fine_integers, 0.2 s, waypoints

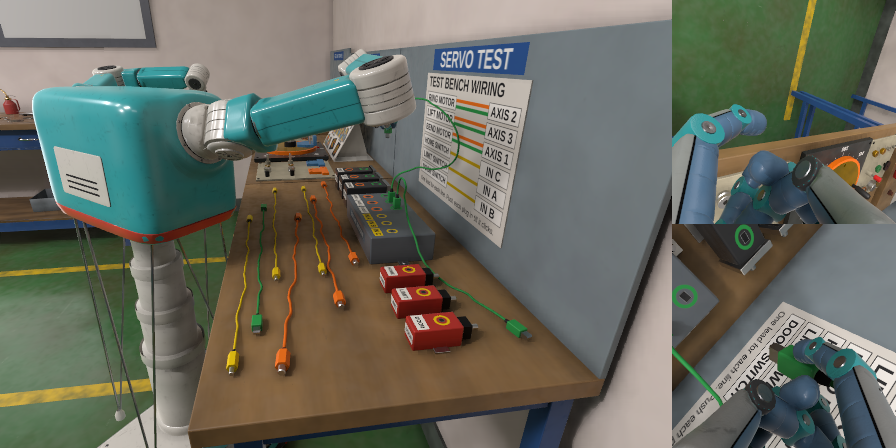R 487 -407 1086, 70 -5 -71, 55 -60 58, 0, tips 0 26 79, 18 0 126, 0 19 126, 15 0 92. L 484 359 1030, 32 47 -82, -25 88 41, 0, tips 0 -26 79, 25 0 123, 0 -25 124, 15 0 92. Base. Camera -492 -868 1256, 78 49 -39, 54 -84 0
48739,-40701,108581,23410,11332,9339,0,0,2579,7874,1812,0,12644,0,1878,12611,1473,0,9190,48391,35935,103027,-2334,26691,6509,0,0,-2597,7888,2513,0,12308,0,-2457,12372,1474,0,9239,0,0,0

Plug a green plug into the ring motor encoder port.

51406,-38595,108212,23198,11252,9546,0,0,2292,8436,528,0,12099,0,529,12057,1883,0,8326,48385,35936,102991,-2333,26700,6513,0,0,-2344,8456,2518,0,12341,0,-2443,12379,1778,0,8385,17,0,3
